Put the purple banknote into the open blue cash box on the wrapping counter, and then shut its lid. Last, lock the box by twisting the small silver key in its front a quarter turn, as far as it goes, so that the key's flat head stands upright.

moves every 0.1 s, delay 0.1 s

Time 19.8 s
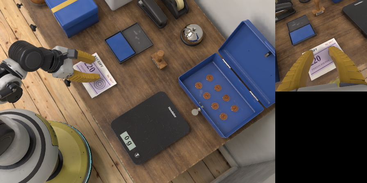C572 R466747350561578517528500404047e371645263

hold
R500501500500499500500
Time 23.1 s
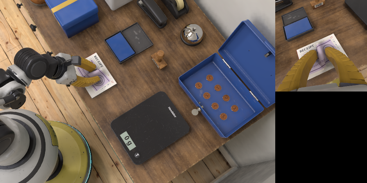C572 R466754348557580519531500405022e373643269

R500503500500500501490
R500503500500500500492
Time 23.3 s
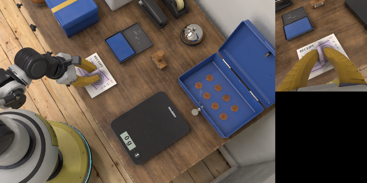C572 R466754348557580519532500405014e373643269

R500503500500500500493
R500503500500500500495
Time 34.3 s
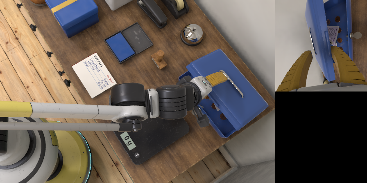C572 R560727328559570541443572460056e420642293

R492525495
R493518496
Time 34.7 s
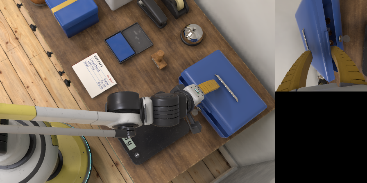C572 R556735326559570541442571460056e421643293

R493507495
R495506496
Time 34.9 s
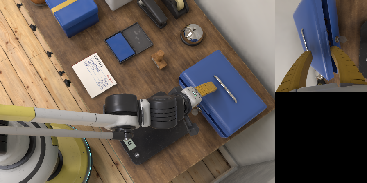C572 R555737325558570541442571460056e421643293

R496504497
R496504497
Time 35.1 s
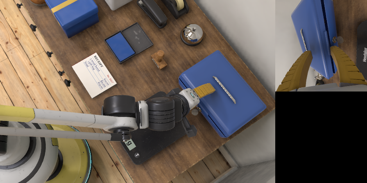C572 R554738324558570541442571460056e421643293

R497503498
R497502498
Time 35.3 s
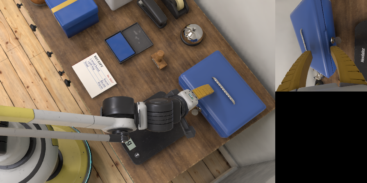C572 R553739324558570541442571460056e420643293

R497503498
hold
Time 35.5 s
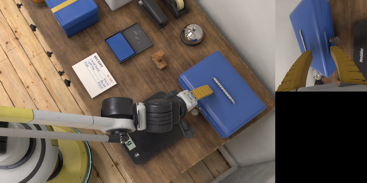C572 R553739323558570540442571460056e420643292

hold
R500500500
hold
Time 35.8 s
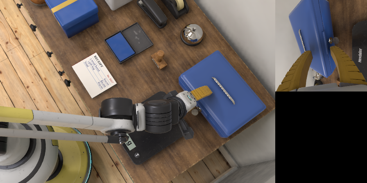C572 R553740323558571540442571460056e420643292

R499499499
R495496496500502501500
R490492493502506502467
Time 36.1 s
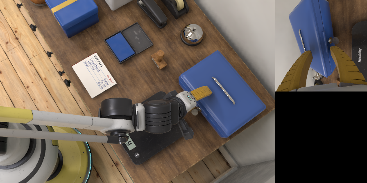C572 R552739322558571540441570461056e419642292

R487492491505513505500
R487493489508520508500
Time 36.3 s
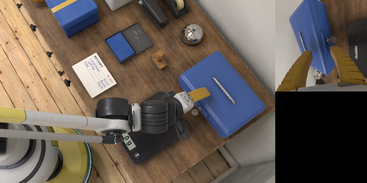C572 R549737321559571537436570468056e415641292

R490496490510523508500
R493499491510523507500
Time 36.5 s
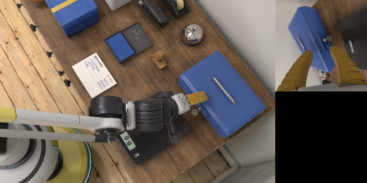C572 R546736318561573532427567486034e411640292

R494501492510524507500
R494500493511524507500
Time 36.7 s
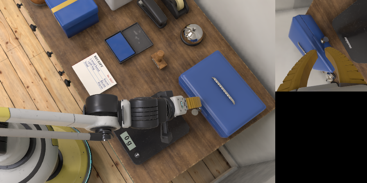C572 R545736316562574527423564505024e409640292

R495500493512524505500
R496502493512524504500
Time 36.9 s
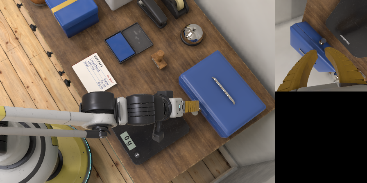C572 R544736315564574522423559524024e407639292

R496503494512525503500
R497504496512524503500
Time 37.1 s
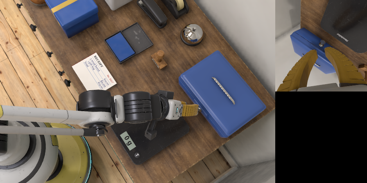C572 R543737313565574517428554543024e405639292

R501509499513523502500
R506513502512521500500
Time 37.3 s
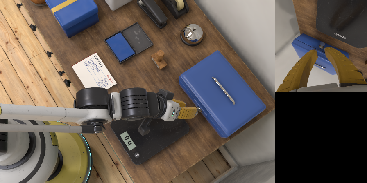C572 R543738313567573513436548560024e406639293

R508514504510516500500
R508513505507510500500
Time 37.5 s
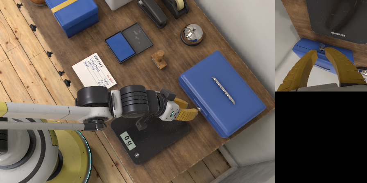C572 R545741314569572510445543571024e410640294

R505508503503505500500
hold
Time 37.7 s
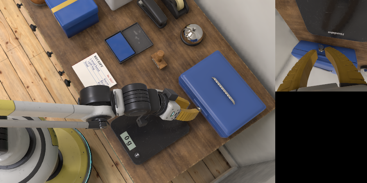C572 R546744315569572509448541575024e412640294

hold
hold
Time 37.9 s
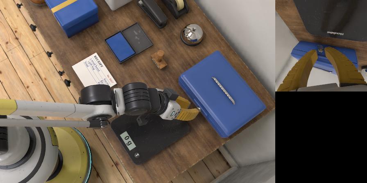C572 R546743315569572509448541575024e412640294

R504507501
R507514502
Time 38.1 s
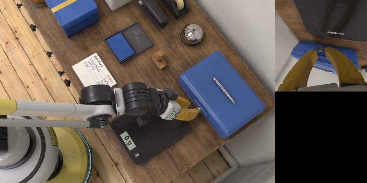C572 R547744315569572509448541575024e413641295

R509516502
R507513502
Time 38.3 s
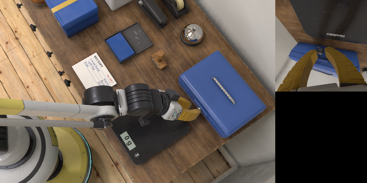C572 R549748315569572509448541575024e417642295

R505511501
R505509500
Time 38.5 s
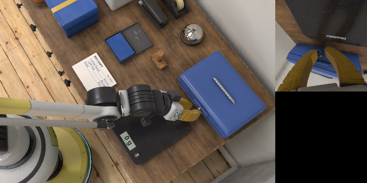C572 R550750316569572509448541575023e420643296

R504506498
R504503497501500501476
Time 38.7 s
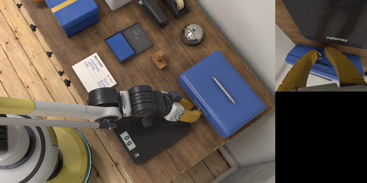C572 R551752315569572509448541575023e422643296

R503501496
R502499497500500500500
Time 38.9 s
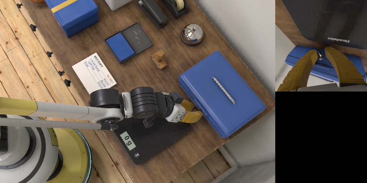C572 R551752315569572509448540575023e422643296

hold
hold
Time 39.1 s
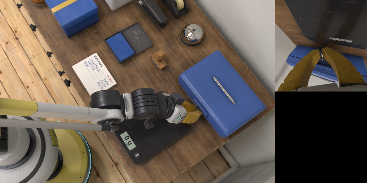C572 R552752314569572509448541575001e422643296

hold
hold
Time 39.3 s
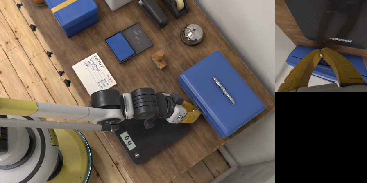C572 R552752314569572509448541575001e422643296

R500500500505500503500
R500500500510500507500
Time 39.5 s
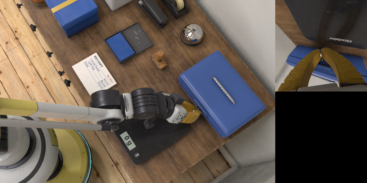C572 R552752314568573511447538576001e422643295

R500500500513500510500
R500500500514500510500
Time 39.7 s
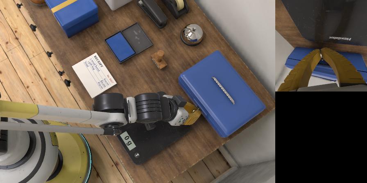C572 R551752314562576518445527579001e423644294

R499500500516500511500
R500500500516500511500
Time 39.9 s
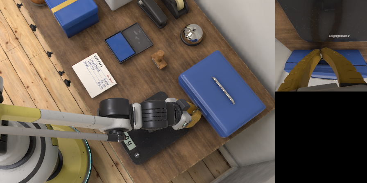C572 R551752314556578527443513581001e425644293

R500500500513500509500
R500500500510500507500
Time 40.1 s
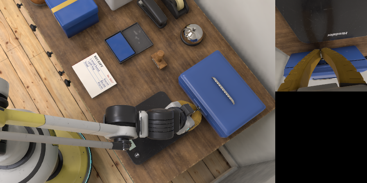C572 R551752314551579535442501582001e427645291

R500500500506500504500
hold
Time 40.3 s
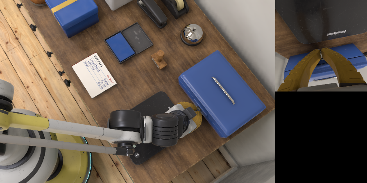C572 R551752315548579539442495581001e429646290

hold
R500500500500501500524
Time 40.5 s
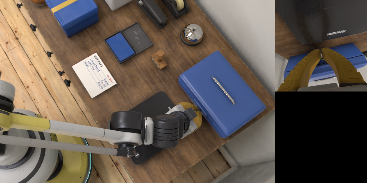C572 R551752315548579539442495581001e429646290

hold
hold
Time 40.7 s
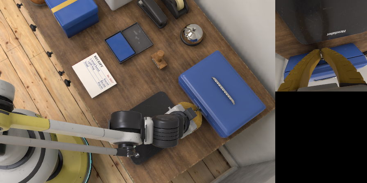C572 R551752315548579539442495581001e429646290

hold
hold
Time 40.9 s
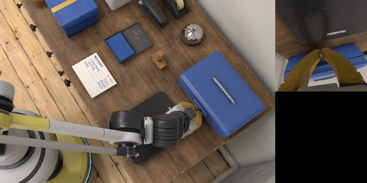C572 R551752315548579539442495582012e429646290

hold
R500499499
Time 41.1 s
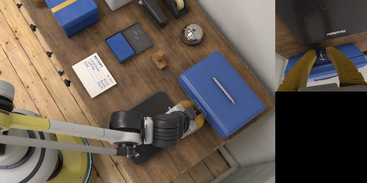C572 R551752315548579539443495582031e429646290

R497494497
R492488494
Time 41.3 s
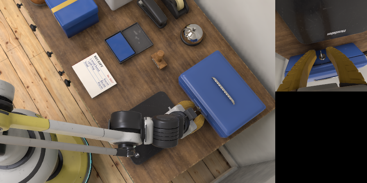C572 R551751314548579539443494582031e428645290

R488481491
R486475489500500500540
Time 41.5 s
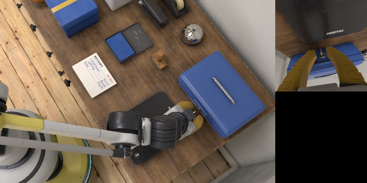C572 R548747312548579539443494582031e423644290

R484470487500500499540
R482466487499500498540
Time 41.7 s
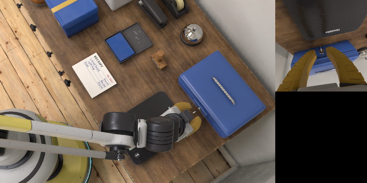C572 R545741309548578539443495582037e417642290

R481463487499500497540
R481462487498500496540
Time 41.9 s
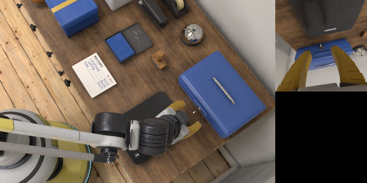C572 R541732307550578538443497582072e408640290

R483468489499500497540
R487476492499500498500
